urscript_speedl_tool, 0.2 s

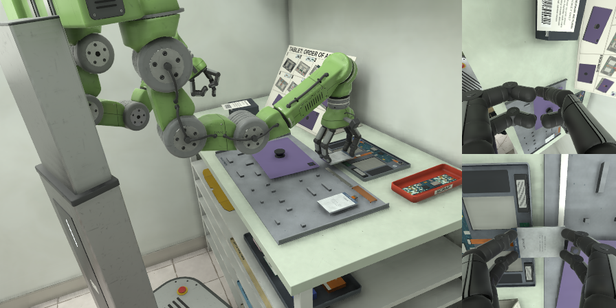R 263 495 915, -1 100 -1, -95 -1 -32, 63, tips 19 -39 146, 18 41 147, -18 41 147, -18 -41 146. L -113 362 1244, 49 87 -1, 86 -48 19, 0, tips 0 0 147, 18 -11 108, -18 -11 108, -18 11 109. Base. Camera 540, -6 45 89, 99 12 0

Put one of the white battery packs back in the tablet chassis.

speedl(in_tool([-0.086, -0.114, 0.002, 0.00, 0.00, 0.00]), a=5) # right
rq_move(157) # right
set_thumb([0.000, 0.000, 0.000]) # right
set_index([0.000, 0.000, 0.000]) # right
set_middle([0.000, 0.000, 0.000]) # right
set_ring([0.000, 0.000, 0.000]) # right
speedl(in_tool([0.000, 0.000, 0.000, 0.00, 0.00, 0.00]), a=5) # left
rq_move(255) # left
set_thumb([0.000, 0.000, 0.000]) # left
set_index([0.000, 0.000, 0.000]) # left
set_middle([0.000, 0.000, 0.000]) # left
set_ring([0.000, 0.000, 0.000]) # left
set_base([0.000, 0.000, 0.00])
